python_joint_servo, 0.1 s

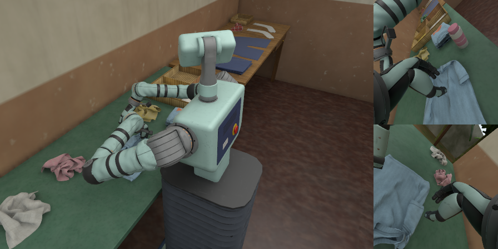R joints 45 38 -37 91 93 -79 -3, 508 -112 143, 0 0 -100, 40 92 0, 33, tips 12 17 105, 18 62 105, 4 62 105. L joints 56 30 -65 112 70 -74 38, 364 -53 145, 0 1 -100, -35 94 0, 33, tips 12 -17 104, 18 -62 105, 4 -62 106. Torso joints 306. Base. Camera -297 767 1016, 37 -71 -60, -88 -47 2
right.servo_j([0.791, 0.667, -0.650, 1.583, 1.617, -1.383, -0.047])
right.gripper.move(0.033)
right.move_thumb(0.012, 0.017, 0.105)
right.move_index(0.018, 0.062, 0.105)
right.move_middle(0.004, 0.062, 0.105)
left.servo_j([0.981, 0.525, -1.133, 1.961, 1.223, -1.288, 0.669])
left.gripper.move(0.033)
left.move_thumb(0.012, -0.017, 0.104)
left.move_index(0.018, -0.062, 0.105)
left.move_middle(0.004, -0.062, 0.106)
torso.move(0.306)
base.move(0.000, 0.000, 0.000)

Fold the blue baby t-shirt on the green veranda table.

right.servo_j([0.828, 0.626, -0.657, 1.474, 1.709, -1.415, -0.219])
right.move_index(0.018, 0.063, 0.105)
left.servo_j([0.997, 0.485, -1.156, 1.912, 1.266, -1.247, 0.547])
left.move_thumb(0.013, -0.017, 0.104)
